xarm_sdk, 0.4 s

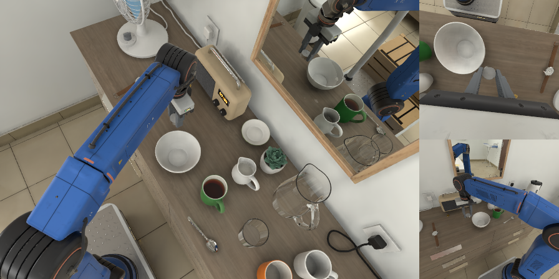R 744 212 101, 0 0 -100, 0 100 0, 37. Camera 507 -200 952, 31 31 -90, 83 -54 10
arm.set_servo_cartesian([744.4, 212.4, 100.9, 179.8, -0.1, -179.9])
arm.set_gripper_position(245)

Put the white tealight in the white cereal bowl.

arm.set_servo_cartesian([715.1, 150.1, 103.9, 179.9, -0.1, -179.9])
arm.set_gripper_position(229)
